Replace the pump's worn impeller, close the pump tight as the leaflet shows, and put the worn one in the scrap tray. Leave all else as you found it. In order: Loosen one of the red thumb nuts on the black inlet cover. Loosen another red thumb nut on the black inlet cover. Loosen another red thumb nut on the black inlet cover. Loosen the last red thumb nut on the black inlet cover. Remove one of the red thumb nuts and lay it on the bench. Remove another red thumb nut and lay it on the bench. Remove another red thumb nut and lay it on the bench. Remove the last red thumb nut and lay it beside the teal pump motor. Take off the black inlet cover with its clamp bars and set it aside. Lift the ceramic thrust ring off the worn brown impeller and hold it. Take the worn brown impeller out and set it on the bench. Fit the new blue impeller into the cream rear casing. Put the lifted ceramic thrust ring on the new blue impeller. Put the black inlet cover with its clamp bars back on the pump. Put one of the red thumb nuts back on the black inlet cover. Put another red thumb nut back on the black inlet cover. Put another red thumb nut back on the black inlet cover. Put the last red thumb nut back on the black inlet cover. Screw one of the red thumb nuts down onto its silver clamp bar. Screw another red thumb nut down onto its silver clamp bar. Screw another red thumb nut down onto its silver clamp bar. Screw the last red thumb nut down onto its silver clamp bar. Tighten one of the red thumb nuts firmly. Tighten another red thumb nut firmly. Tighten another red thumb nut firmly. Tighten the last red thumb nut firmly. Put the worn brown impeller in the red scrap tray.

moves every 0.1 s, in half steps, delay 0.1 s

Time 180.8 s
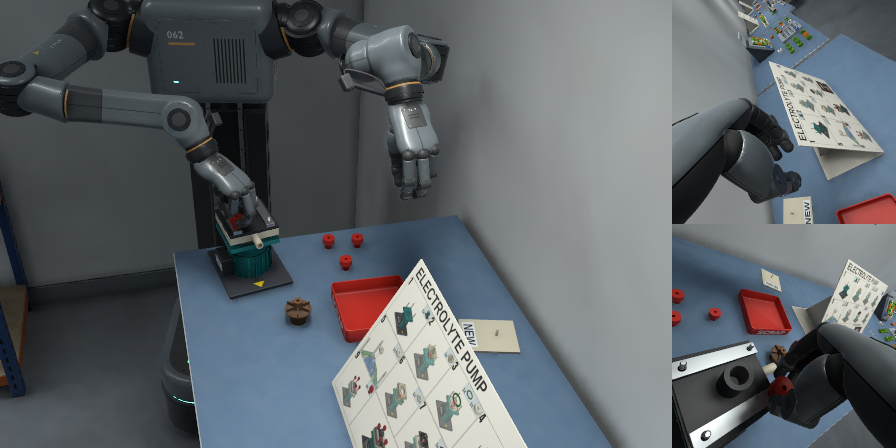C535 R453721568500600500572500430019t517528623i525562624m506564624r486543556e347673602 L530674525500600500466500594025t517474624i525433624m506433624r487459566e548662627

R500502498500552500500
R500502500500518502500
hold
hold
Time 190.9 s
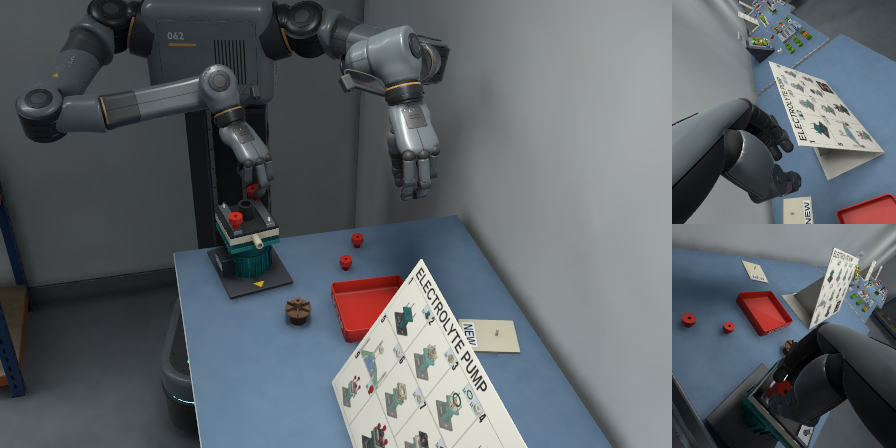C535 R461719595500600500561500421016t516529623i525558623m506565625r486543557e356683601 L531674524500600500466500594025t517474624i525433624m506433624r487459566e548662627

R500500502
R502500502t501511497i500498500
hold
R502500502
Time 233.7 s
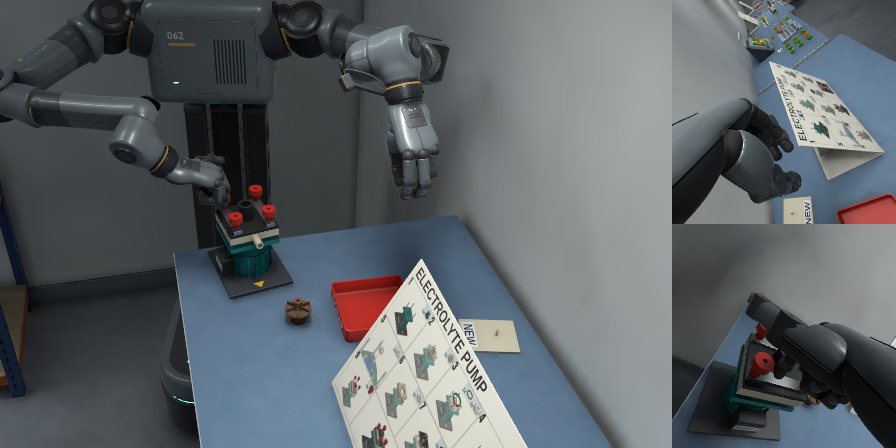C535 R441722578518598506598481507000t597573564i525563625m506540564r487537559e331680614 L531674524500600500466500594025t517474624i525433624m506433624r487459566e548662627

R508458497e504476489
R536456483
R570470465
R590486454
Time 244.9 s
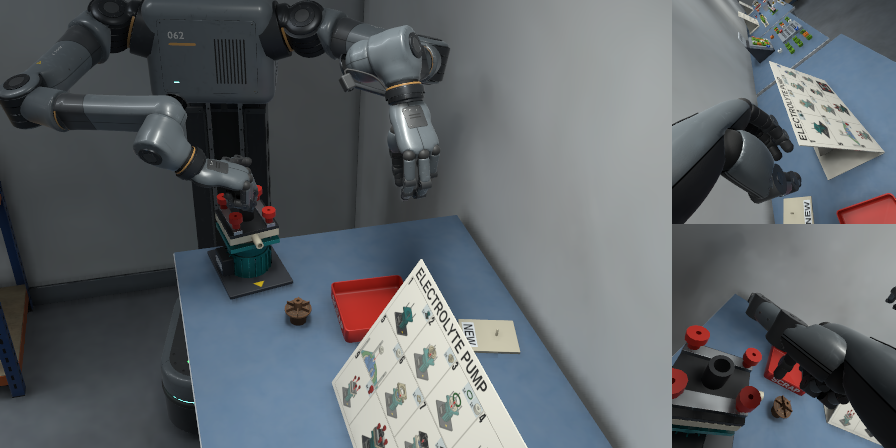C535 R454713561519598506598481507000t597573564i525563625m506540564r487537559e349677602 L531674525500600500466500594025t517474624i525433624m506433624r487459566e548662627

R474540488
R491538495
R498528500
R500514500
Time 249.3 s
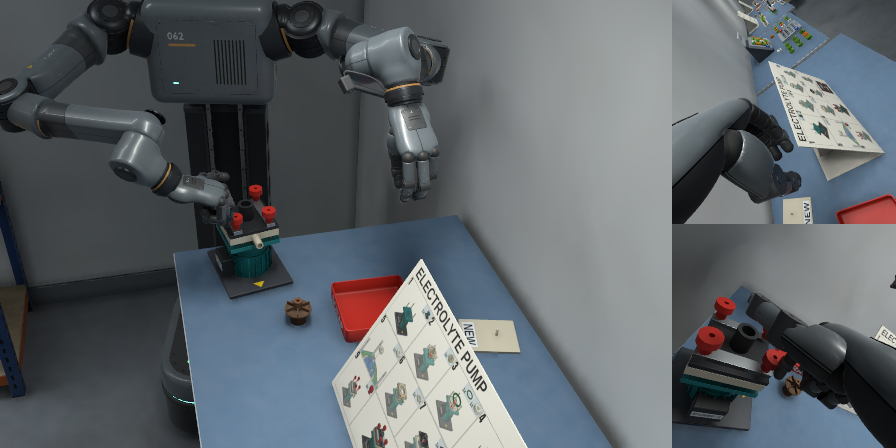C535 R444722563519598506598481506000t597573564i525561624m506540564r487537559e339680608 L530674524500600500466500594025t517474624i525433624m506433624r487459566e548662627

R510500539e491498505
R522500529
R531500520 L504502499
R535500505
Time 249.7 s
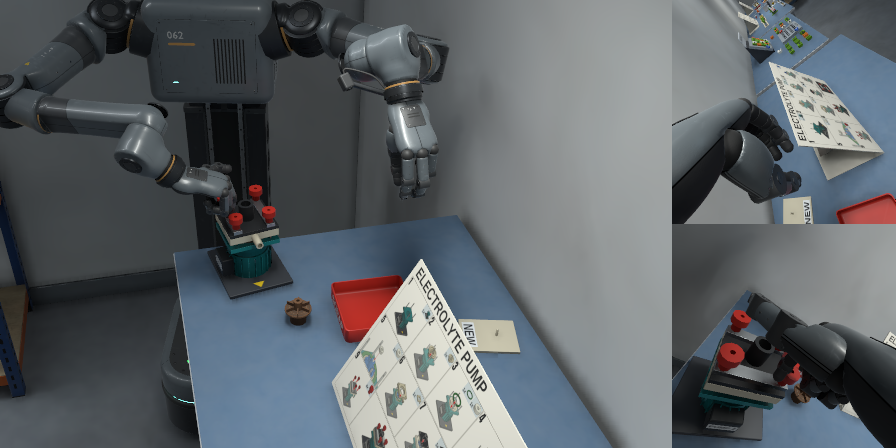C535 R446722570518598506598481507000t597573564i525559624m506540564r487537559e338680609 L530673525500600500466500594025t517474624i525433624m506433624r487459566e548662627

R533500491
R527502480
R517500467 L499502496
R505500465
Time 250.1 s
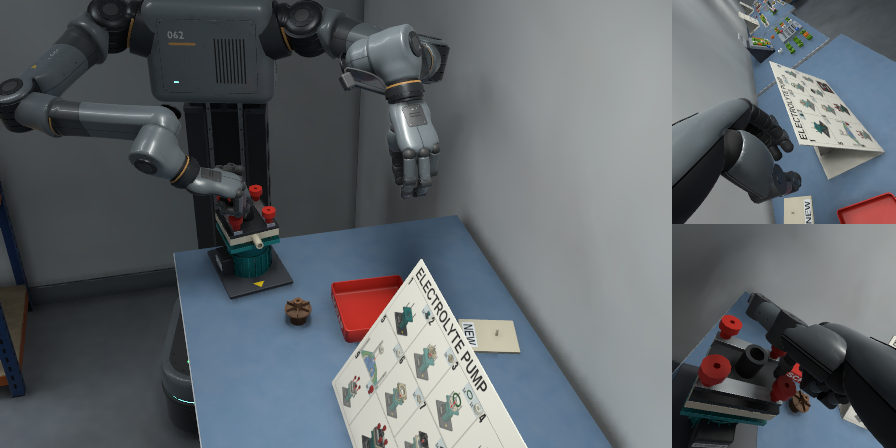C535 R452722568518598507598481508000t597573564i525564625m506540564r487537559e343681606 L531673525500600500466500594025t517474624i525433624m506433624r487459566e548662628

R493500465
R481500468
R476498475
R484498484
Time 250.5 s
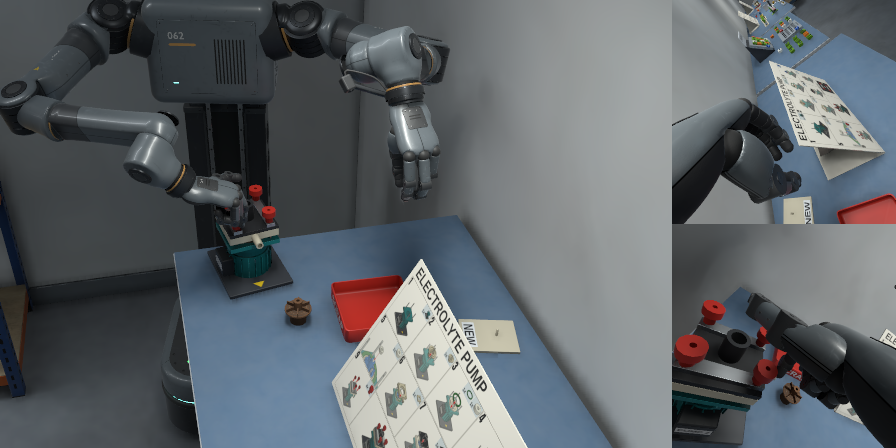C535 R450722561518598507598481507000t597573564i525564625m506540564r487537559e346681604 L531674524500600500466500594025t517474624i525433624m506433624r487459566e548662627

hold
hold
hold
R500500502
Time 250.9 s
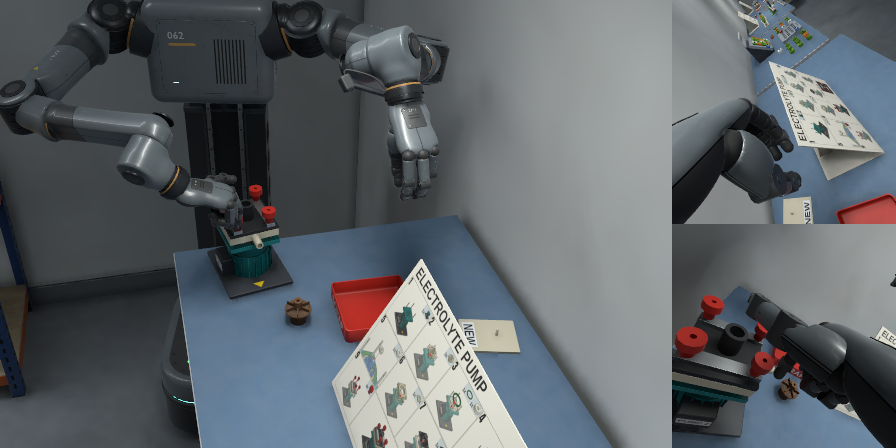C535 R449722559518598506598481507000t597573564i525563625m506540564r487537559e345681604 L530674524500600500466500594025t517474624i525433624m506433624r487459566e548662627

R496500503
R485500510
R475500520e473494512
R475498526e470492515
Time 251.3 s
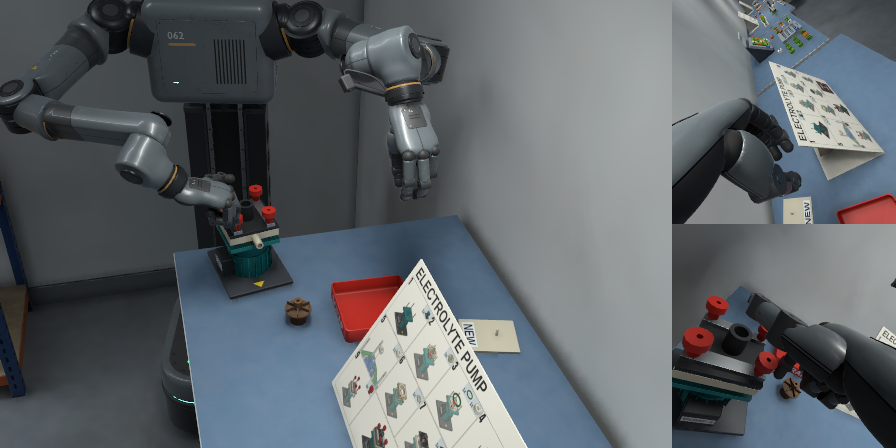C535 R447722560518598506598481507000t597573564i525563625m506540564r487537559e344681605 L531674524500600500466500594025t517474624i525433624m506433624r487459566e548662627

R485500533e474496514
R497500537
R509502537
R520502529
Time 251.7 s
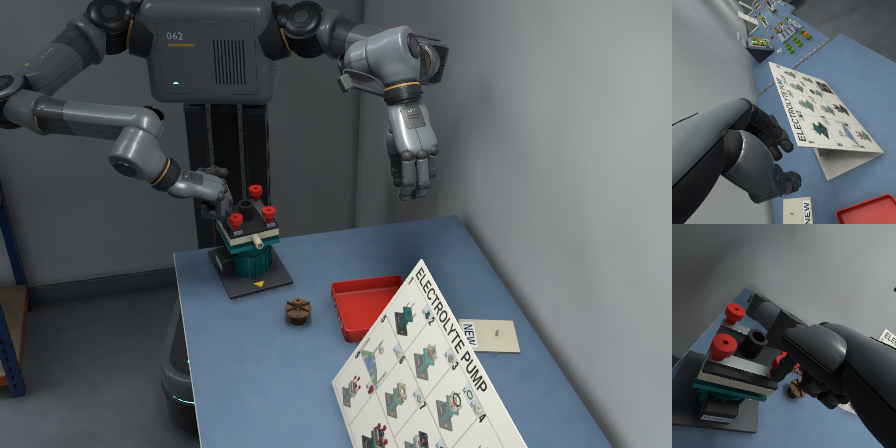C535 R444721567518598506598481507000t597573564i525560624m506540564r487537559e338680608 L530674524500600500466500594025t517474624i525433624m506433624r487459566e548663627

R529502520
R535500505
R535500491
R527500480
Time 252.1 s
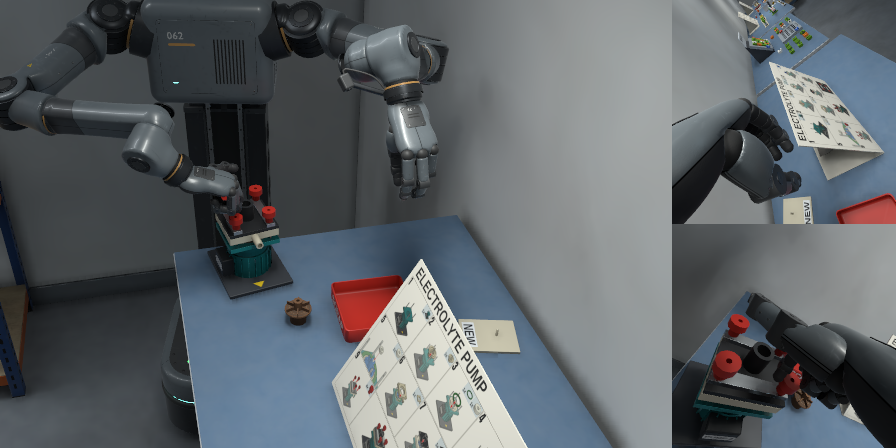C535 R450722570518598507598481507000t597573564i525559624m506540564r487537559e340680607 L530673525500600500466500594025t517474624i525433624m506433624r487459566e548663627

R517500467
R505500463
R493500465
R482500472
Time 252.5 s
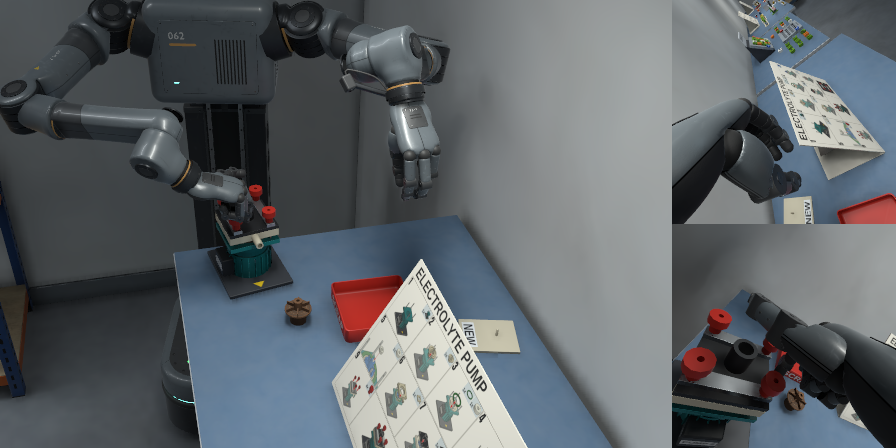C535 R453722564518598507598481507000t597573564i525566625m506540564r487537559e345681604 L531674525500600500466500594025t517474624i525433624m506433624r487459566e548663627

R473500482
R467500497
R469498509
R477500522e472492514 L498498502
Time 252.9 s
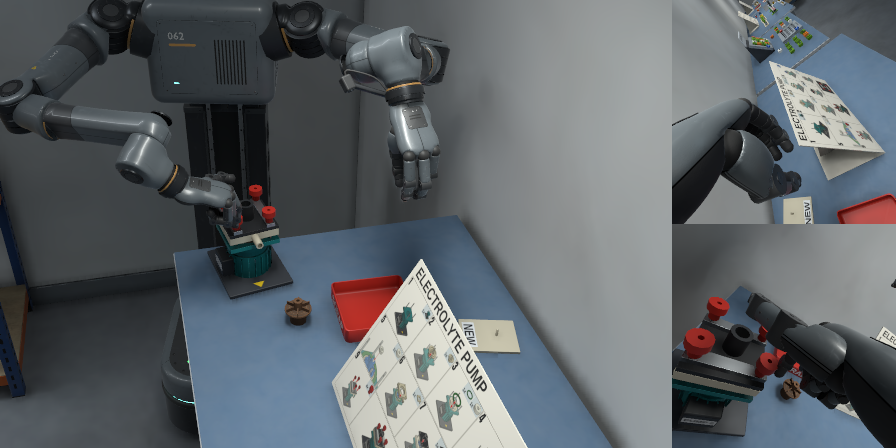C535 R446722561518598506598481507000t597573564i525565625m506540564r487537559e342681606 L531674524500600500466500594025t517474624i525433624m506433624r487459566e548663627

R485500535
R496500539
R508500537
R520502529
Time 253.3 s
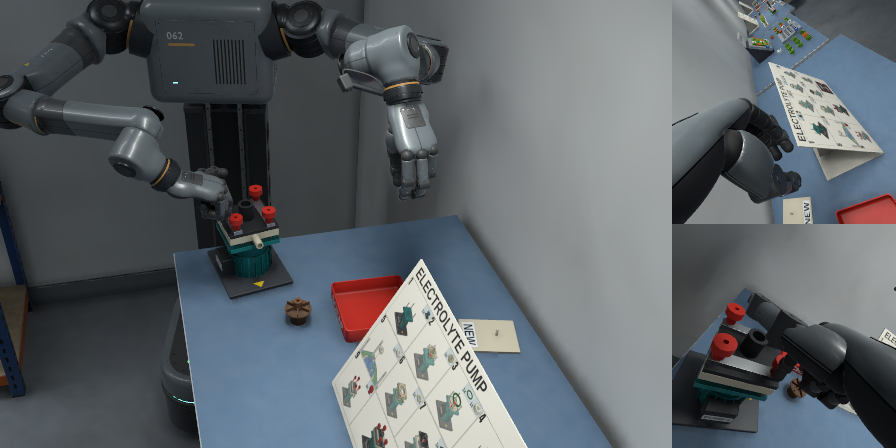C535 R444722568518598506598481507000t597573564i525560624m506540564r487537559e338680609 L530673525500600500466500594025t517474624i525433624m506433624r487459566e548663627

R531502520 L504502499
R535500505
R535500491
R534500481 L500500498
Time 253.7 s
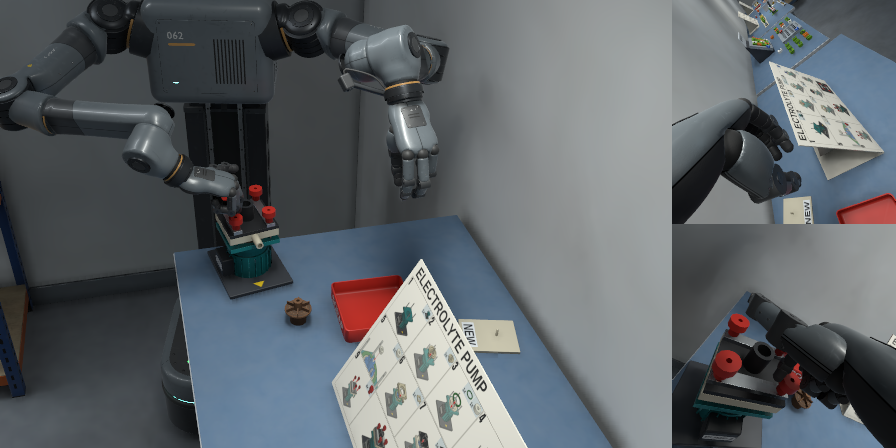C535 R451722570518598507598481507000t597573564i525561624m506540564r487537559e342681606 L530673525500600500466500594025t517474624i525433624m506433624r487459566e548663627

R528500468
R513500462
R494500462
R475496469
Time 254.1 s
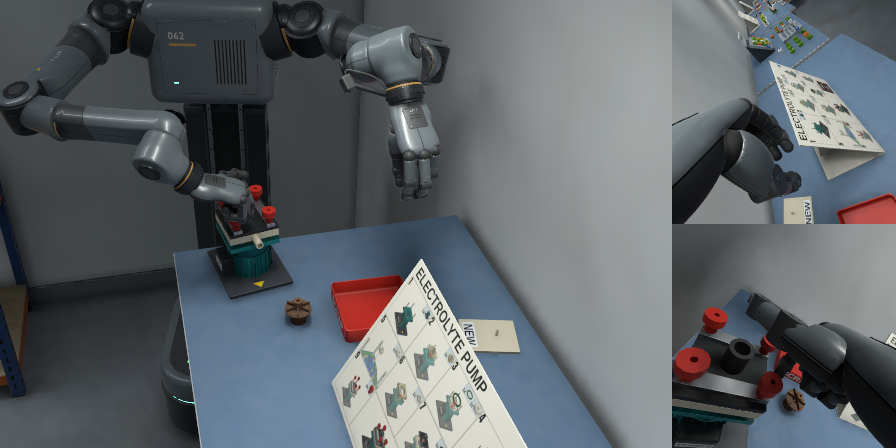C535 R454722562518598507598481507000t597573564i525563625m506540564r487537559e347681604 L531674524500600500466500594025t517474624i525433624m506433624r487459566e548663627

R467496479
R478498489
R493500497
R500500500
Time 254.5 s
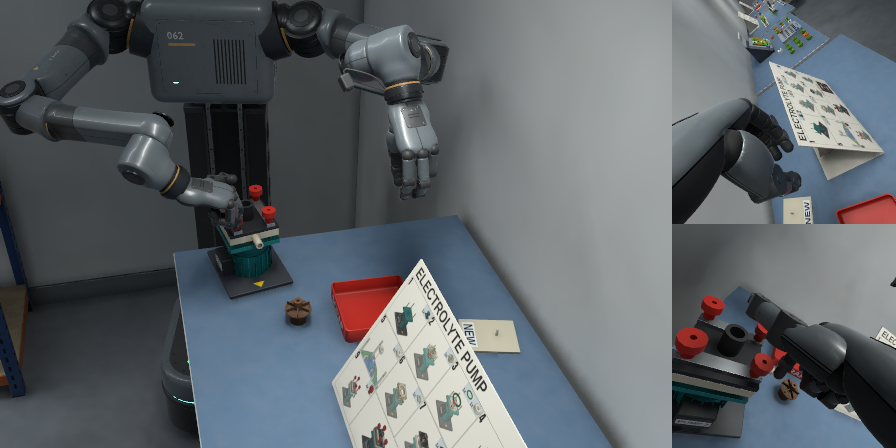C535 R449722559519598506598481507000t597573564i525563625m506540564r487537559e345681604 L530673525500600500466500594025t517474624i525433624m506433624r487459566e548662627

hold
R498500502
R485502510
R475504520e470494515
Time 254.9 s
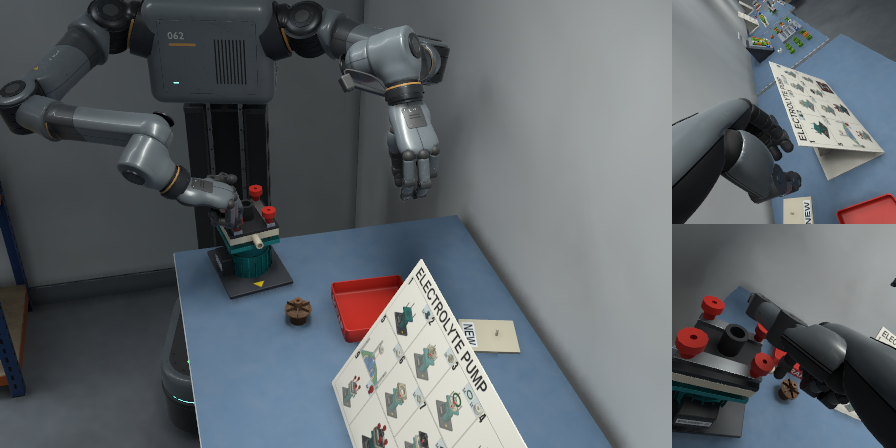C535 R449722560518598506598481507000t597573564i525563625m506540564r487537559e345681604 L531674524500600500466500594025t517474624i525433624m506433624r487459566e548663627

R475502526
R485502535
R497500537
R509500537
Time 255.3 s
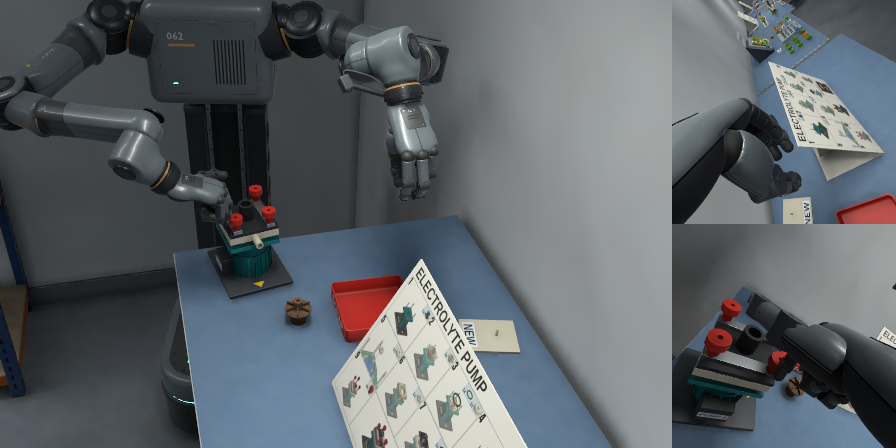C535 R444722565519598506598481507000t597573564i525560624m506540564r487537559e339680608 L530674524500600500466500594025t517474624i525433624m506433624r487459566e548663627

R521500535
R531502530
R538502511
R540500494
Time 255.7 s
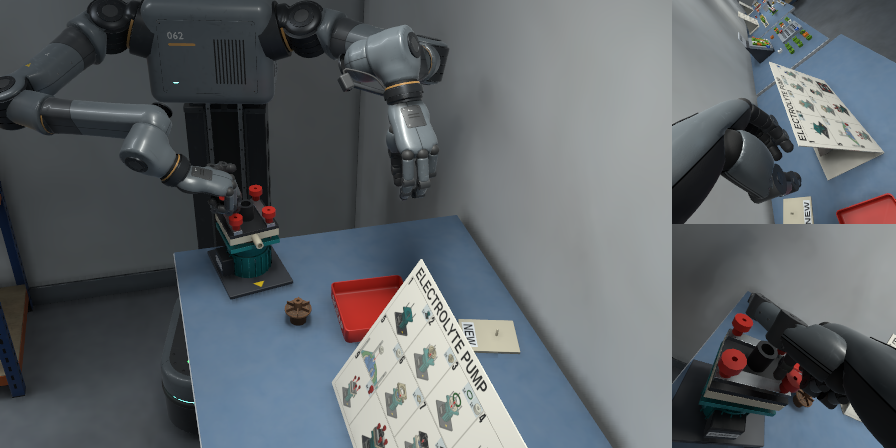C535 R448722571518598506598481507000t597573564i525562625m506540564r487537559e338681608 L530673525500600500466500594025t517474624i525433624m506433624r487459566e548663627

R531498479
R519498467
R504500461
R492500461
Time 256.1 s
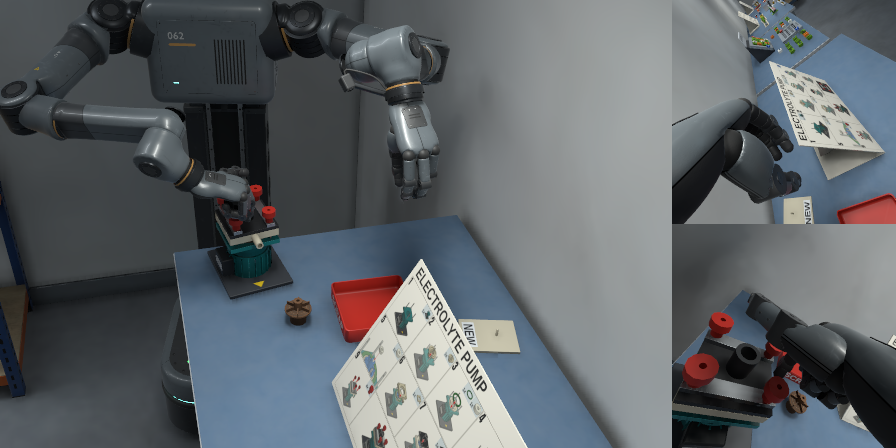C535 R454722566518598507598481507000t597573564i525563625m506540564r487537559e345681604 L531674525500600500466500594025t517474624i525433624m506433624r487459566e548663627

R477498469
R469496478e486492504
R476498489
hold
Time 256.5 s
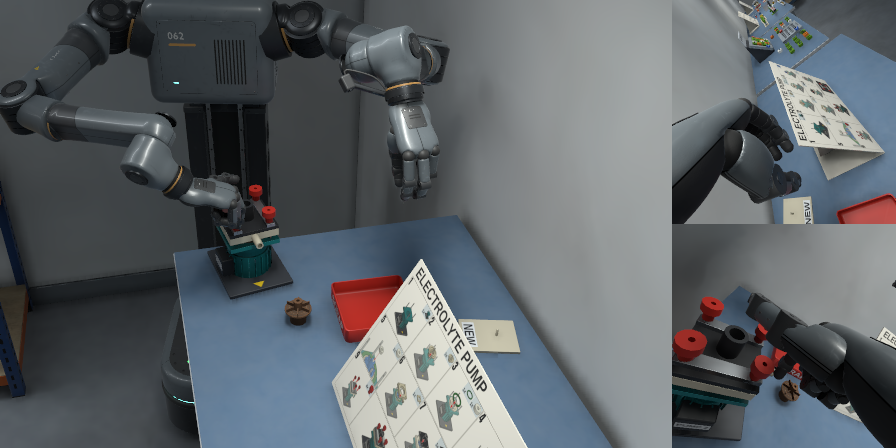C535 R449722559518598506598481507000t597573564i525563625m506540564r487537559e346681604 L530674524500600500466500594025t517474624i525433624m506433624r487459566e548663627

R500500500
hold
hold
hold
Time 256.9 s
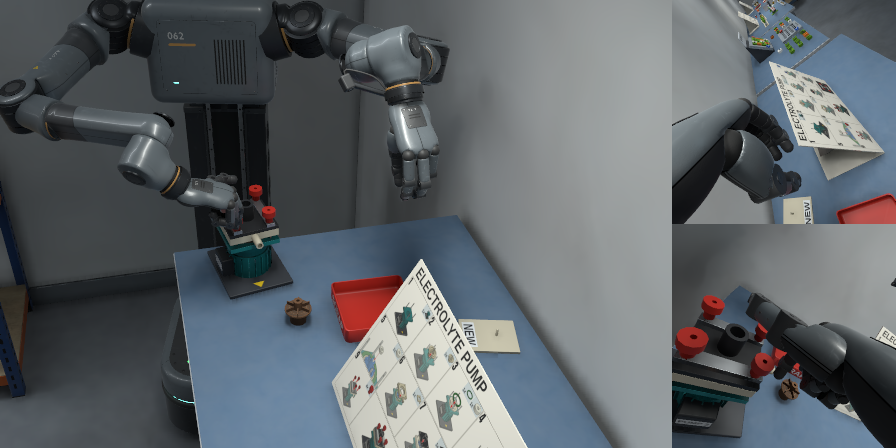C535 R449722559518598506598481507000t597573564i525563625m506540564r487537559e345681604 L531674524500600500466500594025t517474624i525433624m506433624r487459566e548663627

R498478500
R501456508
R512456539
R523470573
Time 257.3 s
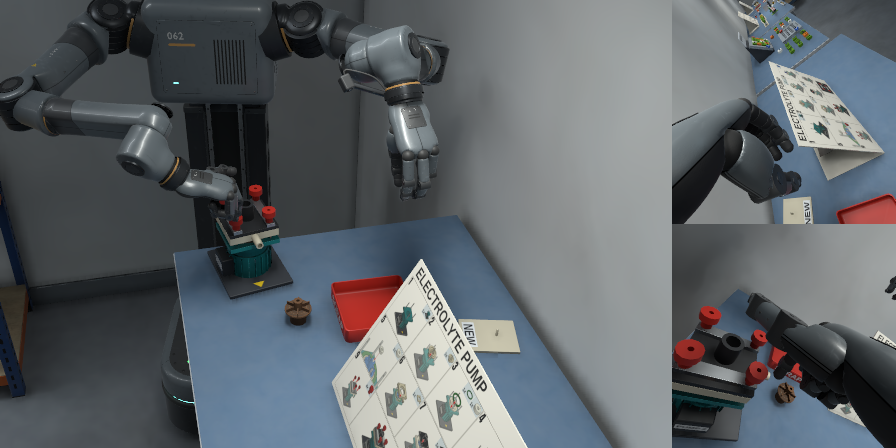C535 R449716561518598506598481507000t597573564i525563625m506540564r487537559e345679604 L530674524500600500466500594025t517474624i525433624m506433624r487459566e548663627

R528486595e479490509
R528502597e483494509
R523520575
R515536548
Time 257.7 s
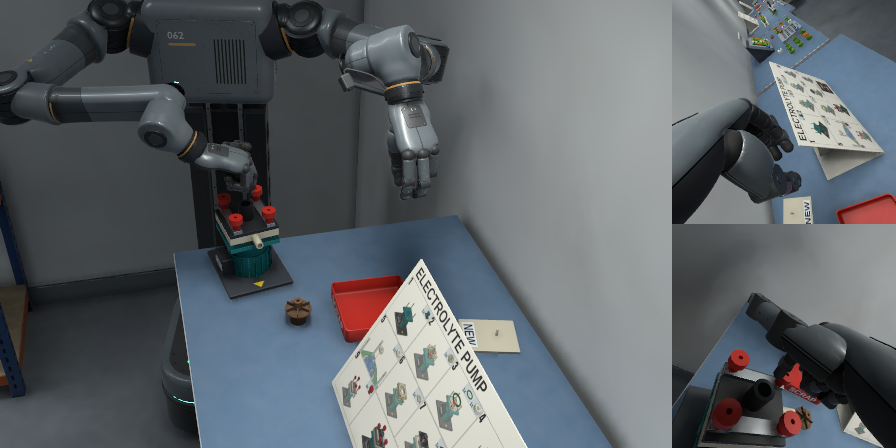C535 R456714580518598506598481507000t597573564i525563625m506540564r487537559e341677606 L530673525500600500466500594025t517474624i525433624m506433624r487459566e548662627

R507538523
R503532508
R500518502
hold
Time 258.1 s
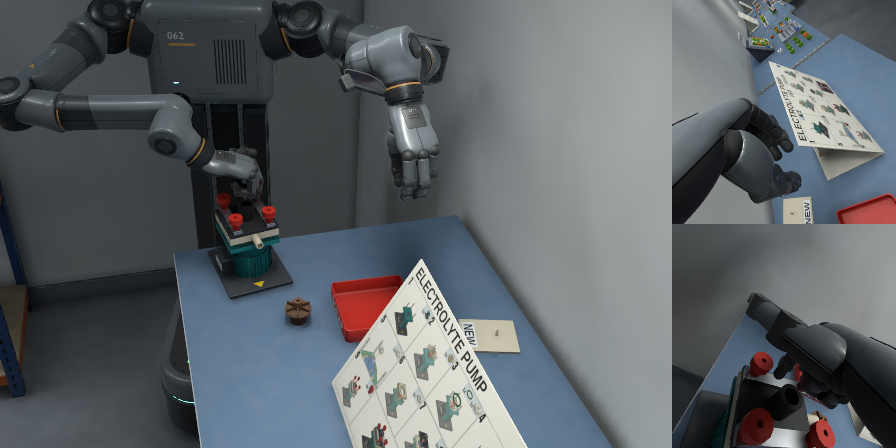C535 R457722585518598507598481507000t597573564i525563625m506540564r487537559e341681607 L530674524500600500466500594025t517474624i525433624m506433624r487459566e548662627

hold
R485498510
R473496522
R474496528
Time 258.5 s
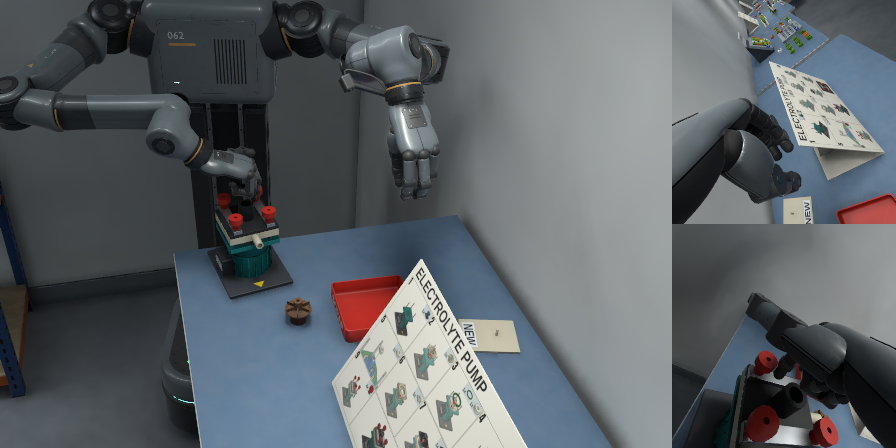C535 R455722586518598506598481507000t597573564i525563625m506540564r487537559e339680608 L531674524500600500466500594025t517474624i525433624m506433624r487459566e548662627

R483498535
R495500537 L501498504
R509502535
R520502529
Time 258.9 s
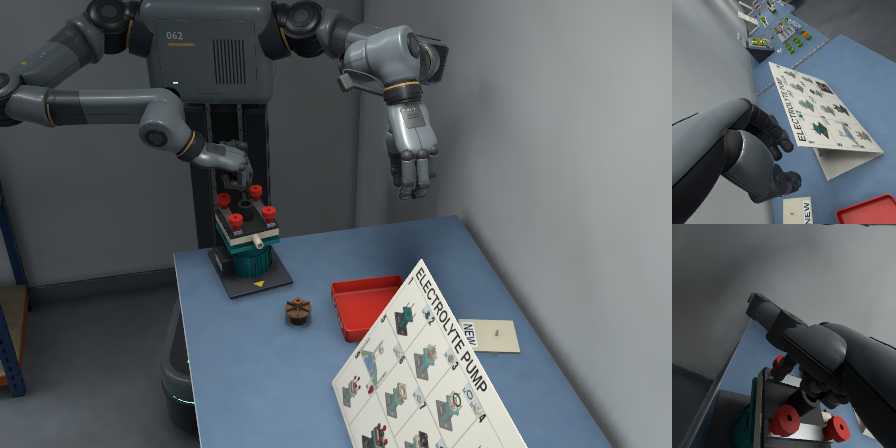C535 R452721592519598506598481507000t597573564i525560624m506540564r487537559e334680611 L530673525500600500466500594025t517474624i525433624m506433624r487459566e548662627

R529502520
R533502505
R533500491
R527500478
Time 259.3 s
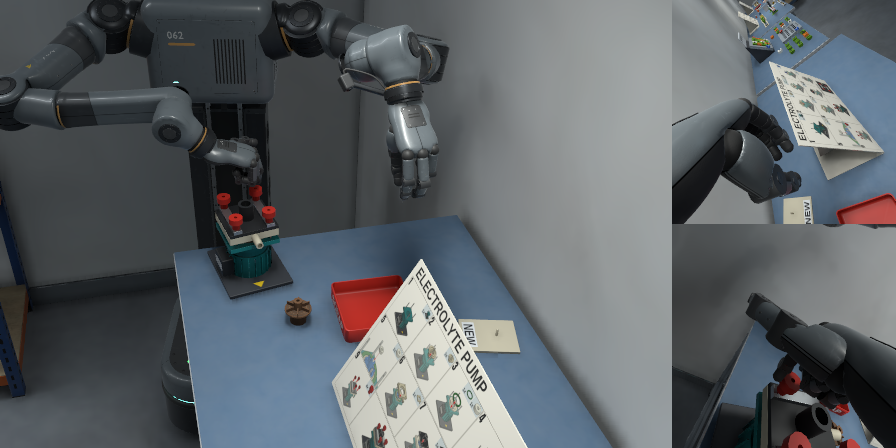C535 R458721596518598507598481507000t597573564i525560624m506540564r487537559e338682609 L530673525500600500466500594025t517474624i525433624m506433624r487459566e548662627

R518500469
R505500465
R493500465
R481500470e492490501
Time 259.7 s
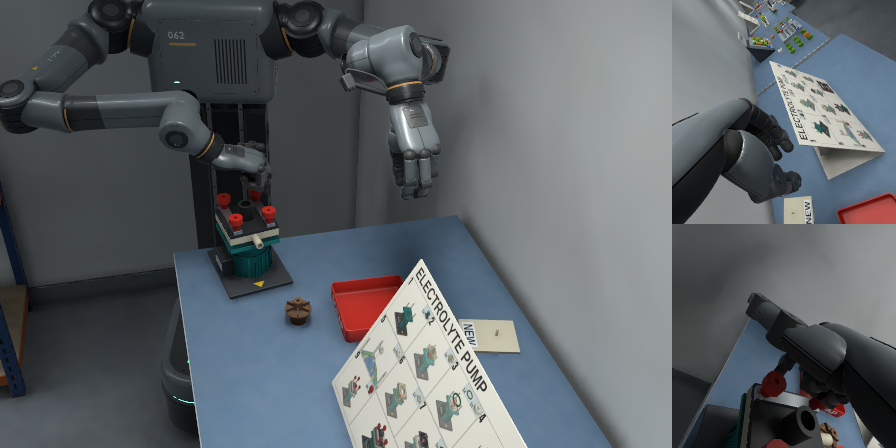C535 R461721590518598507598481508000t597573564i525566625m506540564r487537559e342682606 L531674525500600500466500594025t517474624i525433624m506433624r487459566e548662628

R473500480e483488507
R467500495 L496498501
R467500509 L498498500
R473502522
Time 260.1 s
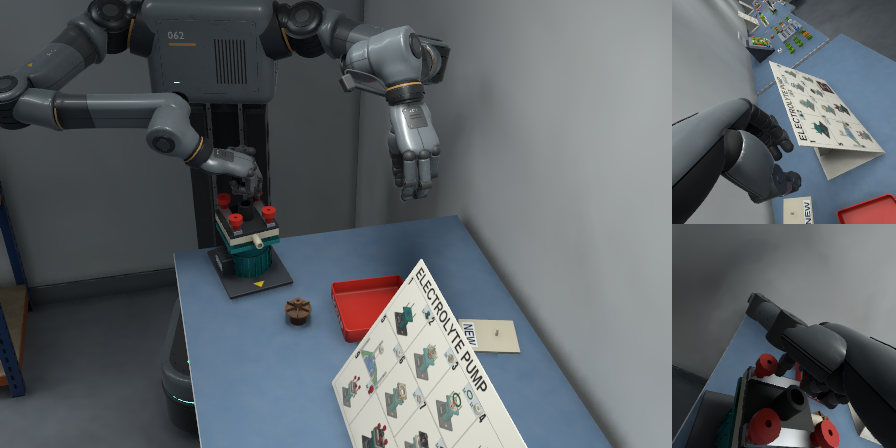C535 R455721586519598506598481507000t597573564i525567626m506540564r487537559e339680608 L531674524500600500466500594025t517474624i525433624m506433624r487459566e548662627

R483500535
R496500539
R508500537
R520502529
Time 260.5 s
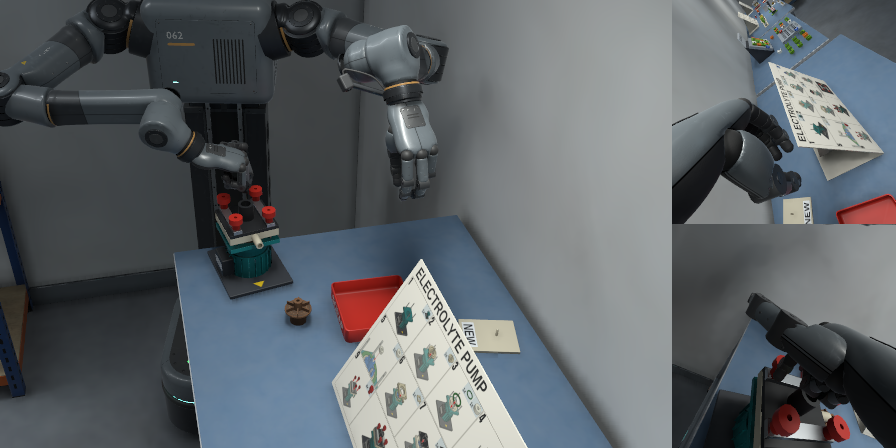C535 R452721593519598506598481507000t597573564i525560624m506540564r487537559e334680611 L530673524500600500466500594025t517474624i525433624m506433624r487459566e548662627

R529502520 L504502499
R533502505
R533500491 L500502500
R525500478
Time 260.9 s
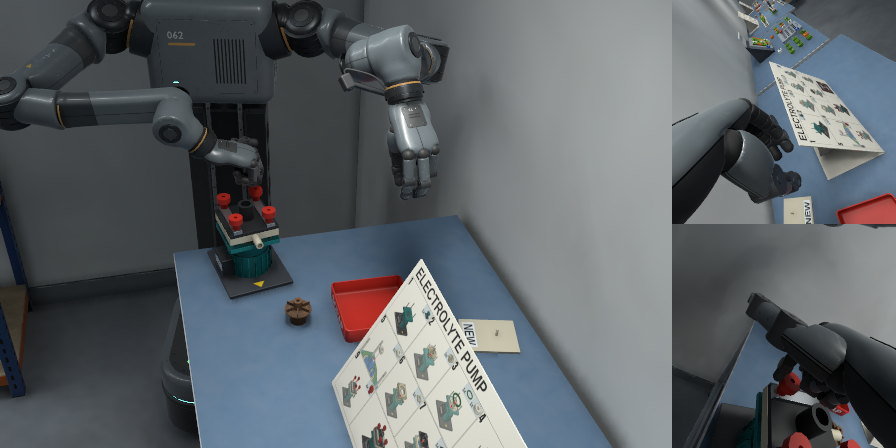C535 R458722596518598507598481507000t597573564i525560624m506540564r487537559e338681609 L531673525500600500466500594025t517474624i525433624m506433624r487459566e548662627

R516500469
R505500465 L500500498
R493500465
R481500470
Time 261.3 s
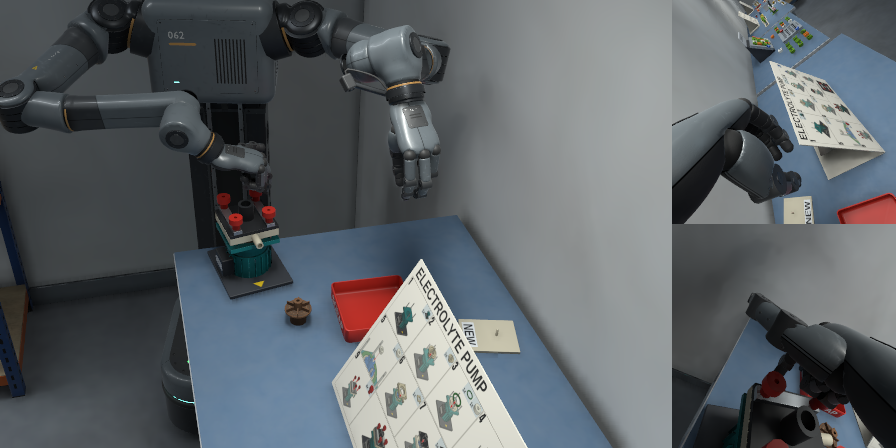C535 R461722590518598507598481508000t597573564i525566625m506540564r487537559e342682606 L531674525500600500466500594025t517474624i525433624m506433624r487459566e548662628

R473500482
R467500497
R467500509
R473502522
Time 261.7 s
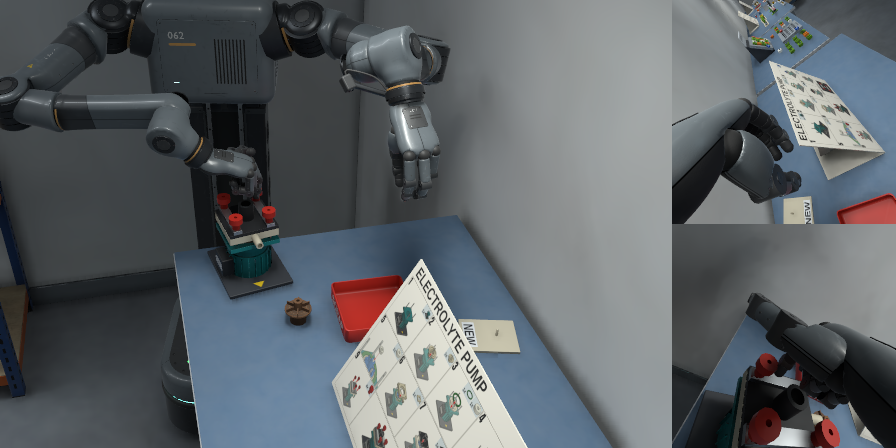C535 R455722586519598506598481507000t597573564i525567625m506540564r487537559e339681608 L531674524500600500466500594025t517474624i525433624m506433624r487459566e548662627

R483502535
R496500541e489494506
R508500539
R520500529
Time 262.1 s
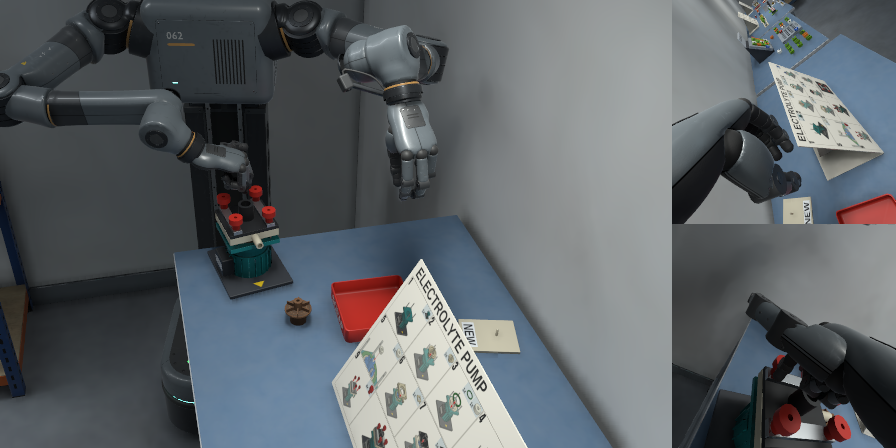C535 R452722593519598506598481507000t597573564i525560624m506540564r487537559e334680611 L530673525500600500466500594025t517474624i525433624m506433624r487459566e548662627

R529502520 L504502499
R533502505
R533502493
R527500480 L500500498
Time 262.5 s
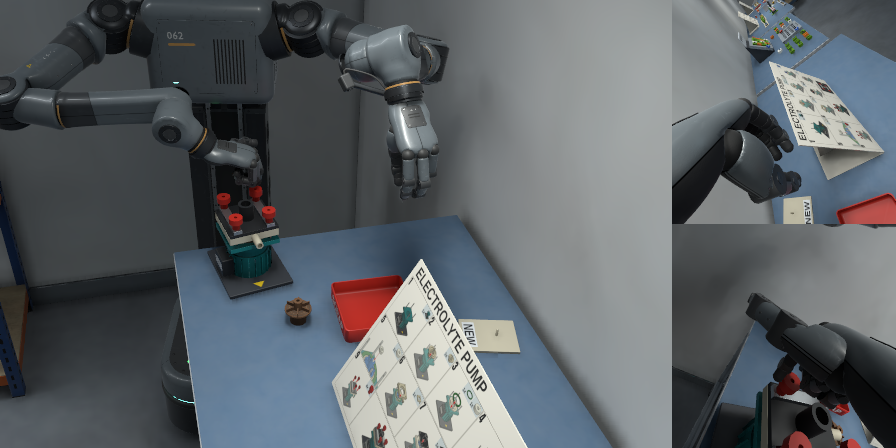C535 R458722596518598506598481507000t597573564i525560624m506540564r487537559e338681609 L530673525500600500466500594025t517474624i525433624m506433624r487459566e548663627

R518500471
R503500465
R491500467
R481500470
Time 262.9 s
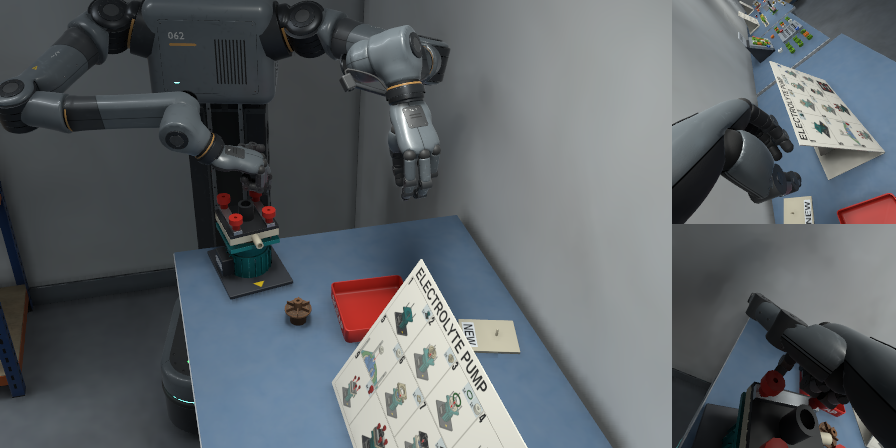C535 R461722590518598507598481507000t597573564i525566625m506540564r487537559e342682606 L531674525500600500466500594025t517474624i525433624m506433624r487459566e548663627

R476500473
R484500484
hold
hold
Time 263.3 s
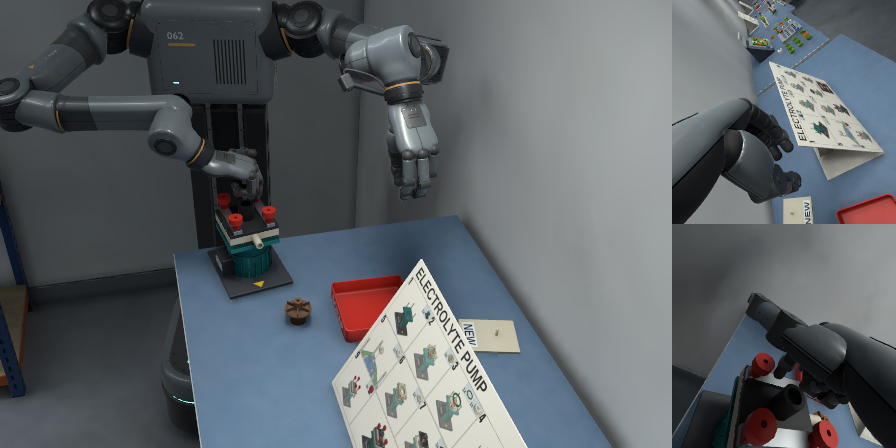C535 R457722585519598506598481507000t597573564i525563625m506540564r487537559e340681607 L530673525500600500466500594025t517474624i525433624m506433624r487459566e548663627

R500500500
R496500503
R485500510
R475500520
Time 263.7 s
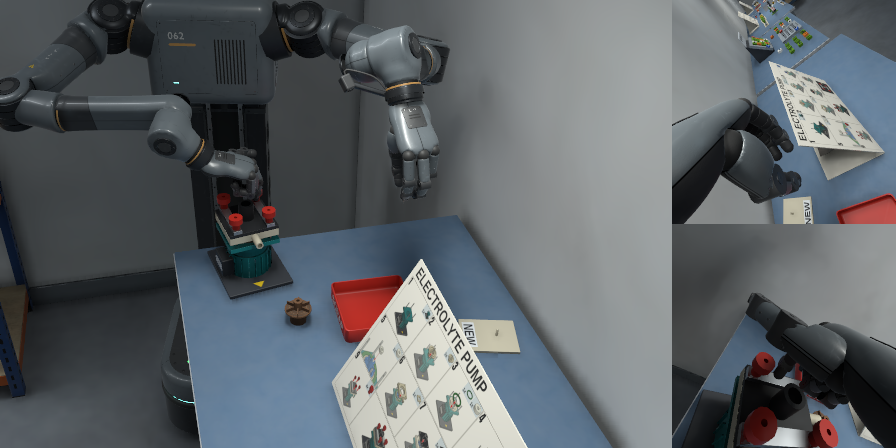C535 R456722586518598506598481507000t597573564i525563625m506540564r487537559e339681608 L531674524500600500466500594025t517474624i525433624m506433624r487459566e548663627

R475500526
R485502535
R497500537
R509500537
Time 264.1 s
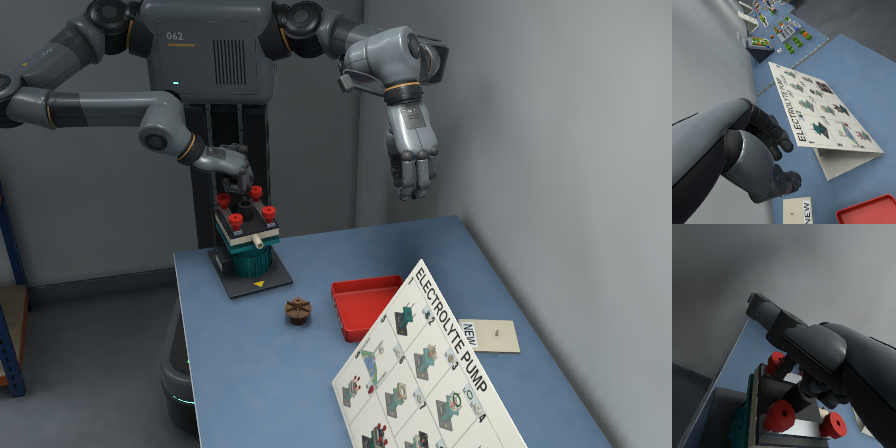C535 R452722590519598506598481507000t597573564i525560624m506540564r487537559e335681611 L530674524500600500466500594025t517474624i525433624m506433624r487459566e548663627

R520502529
R529502520
R533502507
R533502491
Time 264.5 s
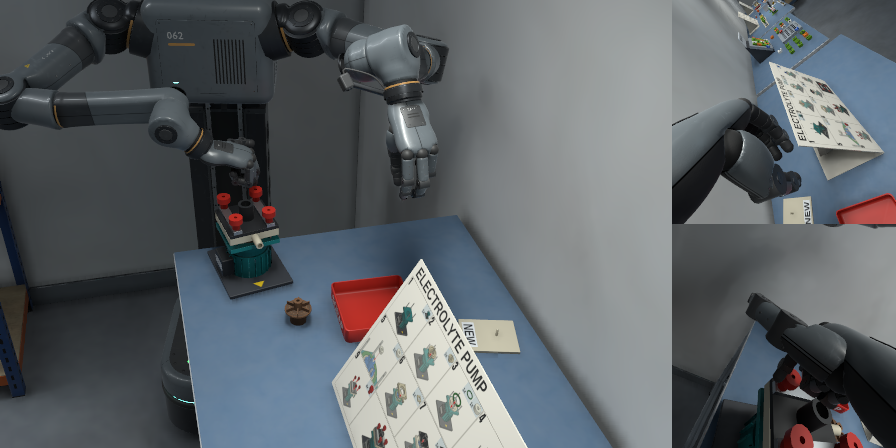C535 R456722596518598506598481507000t597573564i525559623m506540564r487537559e336682610 L530673525500600500466500594025t517474624i525433624m506433624r487459566e548663627

R527500480e526494482
R518500471
R505500465
R493500465
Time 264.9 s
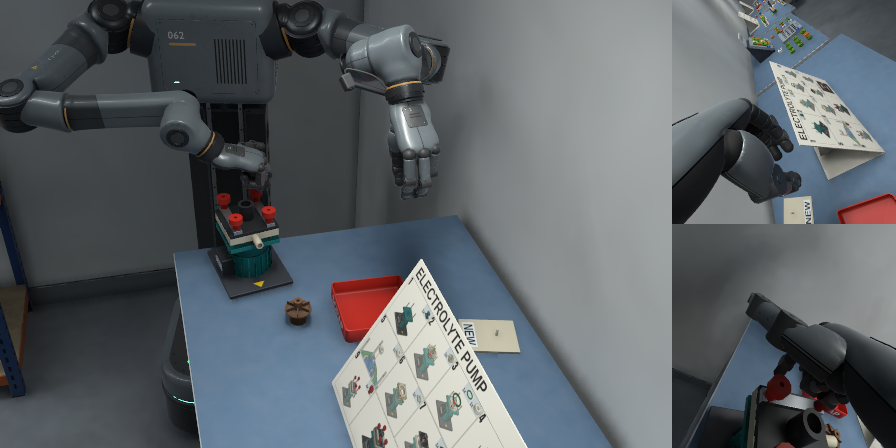C535 R461722592518598507598481508000t597573564i525565625m506540564r487537559e342681607 L531673525500600500466500594025t517474624i525433624m506433624r487459566e548662627

R482500472
R473500482
R469500496
R469500511
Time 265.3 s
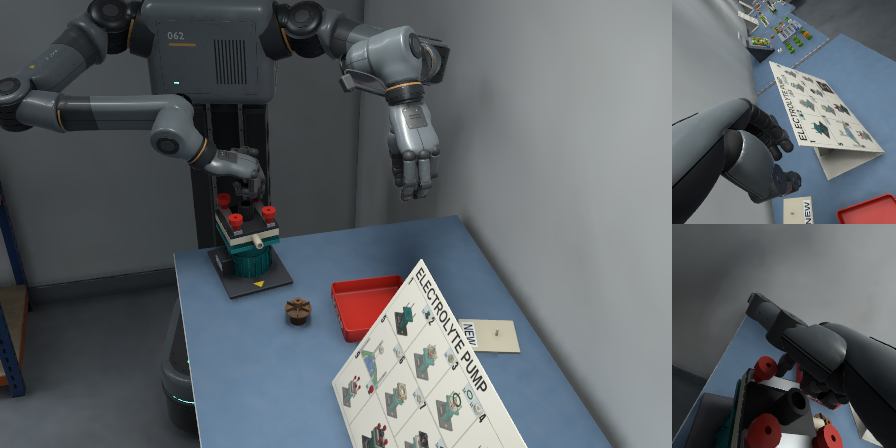C535 R456722586519598506598481507000t597573564i525566625m506540564r487537559e339681608 L531674524500600500466500594025t517474624i525433624m506433624r487459566e548663627

R475500522
R483500535
R496500541
R508500541
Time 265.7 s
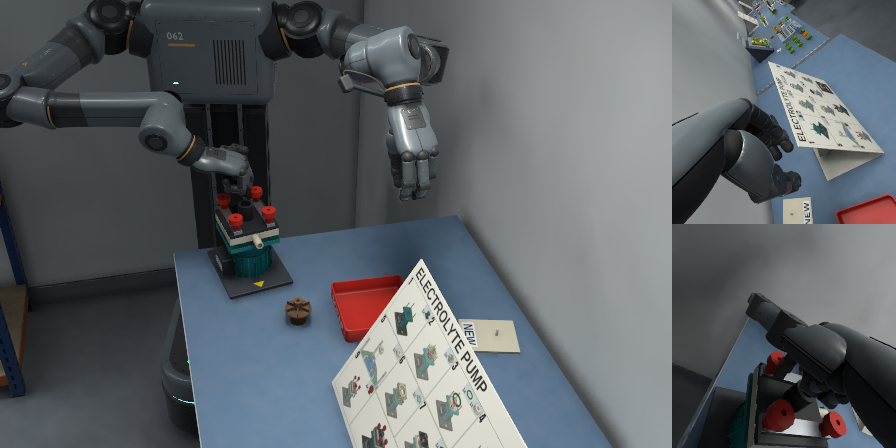C535 R452722590519598506598481507000t597573564i525560624m506540564r487537559e335680611 L530674524500600500466500594025t517474624i525433624m506433624r487459566e548663627

R519502536
R530502528 L504502499
R536500511
R538500494
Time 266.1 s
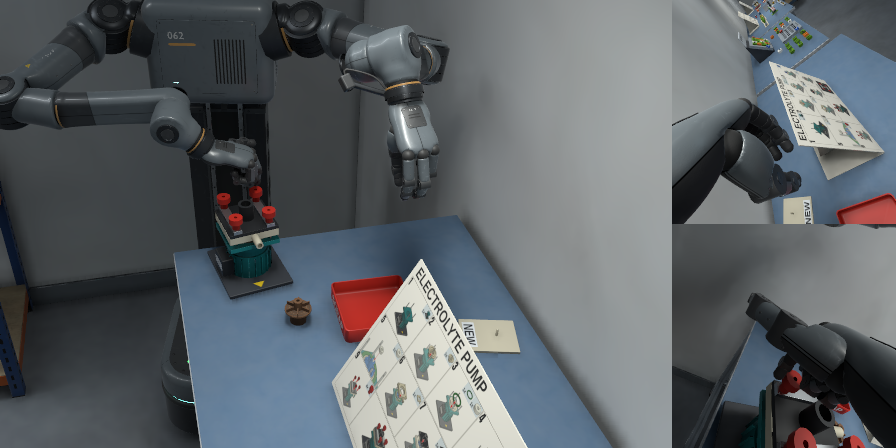C535 R457722597518598506598481507000t597573564i525563625m506540564r487537559e336682610 L531674525500600500466500594025t517474624i525433624m506433624r487459566e548663627

R531500479
R521500467
R504500461
R490500461
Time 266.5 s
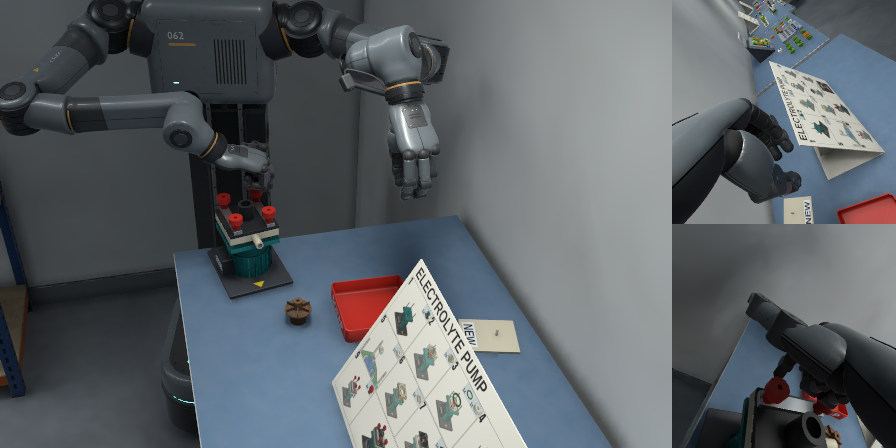C535 R462722592518598507598481507000t597573564i525563625m506540564r487537559e343683606 L531674525500600500466500594025t517474624i525433624m506433624r487459566e548662627

R475498469
R469496478
R478498489
R492498497
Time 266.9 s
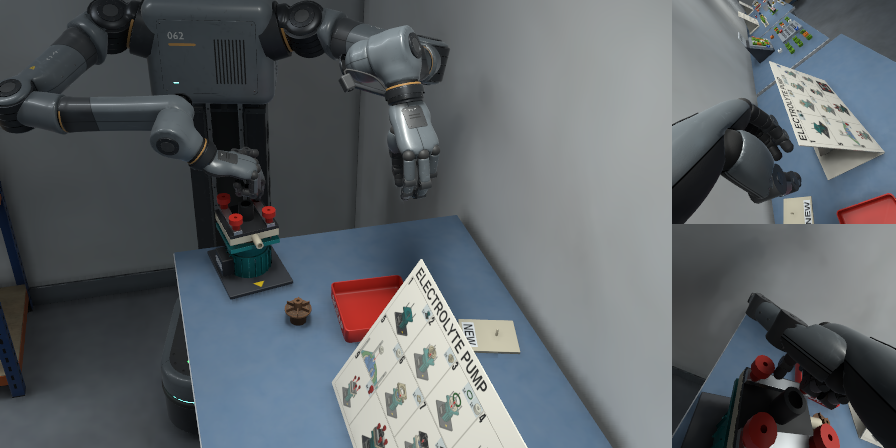C535 R457722585519598506598481507000t597573564i525563625m506540564r487537559e341682607 L531674525500600500466500594025t517474624i525433624m506433624r487459566e548663627

hold
hold
R487502510
R475502520e472490514
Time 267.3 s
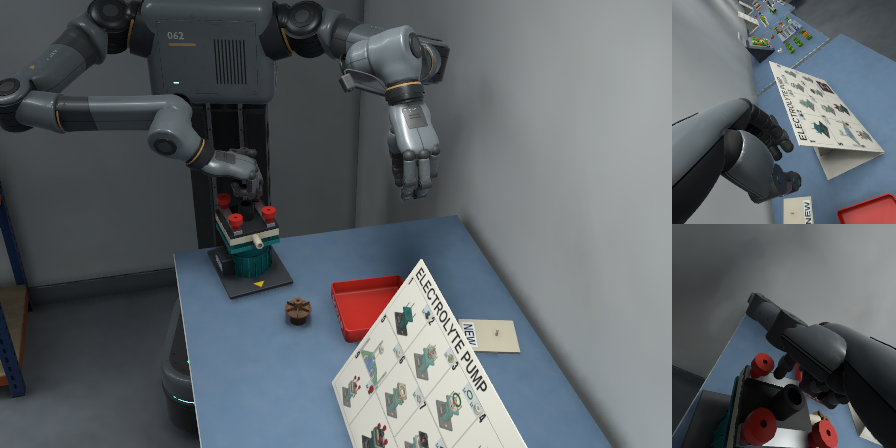C535 R456722586518598506598481507000t597573564i525563625m506540564r487537559e339681608 L531674525500600500466500594025t517474624i525433624m506433624r487459566e548663627

R474500526
R483500535
R497502537
R509502537
